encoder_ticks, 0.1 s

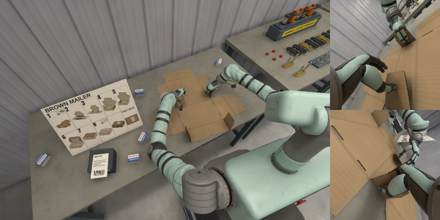R joints 59 34 -35 58 110 -85 -53, 607 -158 26, 17 1 -99, -3 100 0, 0, tips 13 34 102, 18 44 104, 4 44 104. L joints 51 23 -31 72 76 -50 -13, 629 34 48, 23 -29 -93, -58 73 -37, 44, tips 13 -11 104, 18 -68 105, 3 -68 105. Torso joints 232. Base. Camera 26 354 896, 53 -18 -83, -35 -94 -2
2717,2433,1650,2712,3303,1085,1442,0,13,34,102,18,44,104,4,44,104,2623,2315,1698,2869,2916,1480,1898,44,13,-11,104,18,-68,105,3,-68,105,232,0,0,2048

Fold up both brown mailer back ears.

2717,2432,1650,2709,3302,1085,1440,0,14,53,93,16,28,97,4,35,99,2620,2293,1692,2836,2908,1508,1867,44,13,-12,104,18,-68,105,3,-68,106,232,0,0,2048
